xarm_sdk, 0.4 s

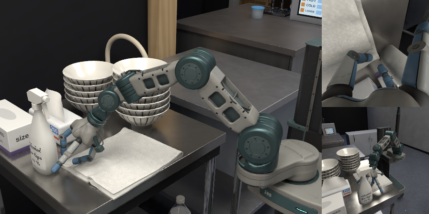R 504 -567 864, 36 -44 -82, 36 -75 55, 26, tips 0 -23 157, 124 0 139, 0 22 157, -124 0 138. Camera 1116 430 1583, -65 -62 -43, -69 72 1
arm.set_servo_cartesian([503.8, -567.2, 863.5, 146.1, -6.4, 30.1])
arm.set_gripper_position(138)
arm.move_thumb(0.0, -22.9, 157.1)
arm.move_index(123.6, 0.0, 138.5)
arm.move_middle(0.0, 22.2, 157.3)
arm.move_ring(-124.0, 0.0, 138.0)

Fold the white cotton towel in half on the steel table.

arm.set_servo_cartesian([495.0, -551.0, 905.0, 147.1, -5.5, 31.5])
arm.set_gripper_position(141)
arm.move_thumb(0.0, -22.9, 157.2)
arm.move_index(123.6, 0.0, 137.8)
arm.move_middle(0.0, 22.2, 157.8)
arm.move_ring(-123.5, 0.0, 138.7)
